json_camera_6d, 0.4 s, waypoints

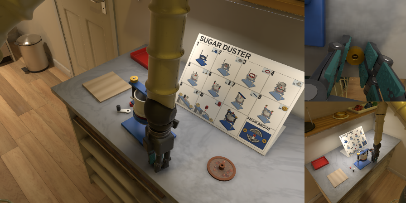R 21 196 785, 0 76 65, 51 56 -65, 26. Base. Camera 680, 0 -76 -65
{"arm": {"position": [0.021, 0.196, 0.785], "rotation": [0.859, -0.333, 0.389, 0.512, 0.557, -0.654], "gripper": 0.026}, "base": [0.000, 0.000, 0.000]}

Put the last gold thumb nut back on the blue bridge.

{"arm": {"position": [0.021, 0.192, 0.781], "rotation": [0.859, -0.333, 0.389, 0.512, 0.557, -0.654], "gripper": 0.017}, "base": [0.000, 0.000, 0.000]}
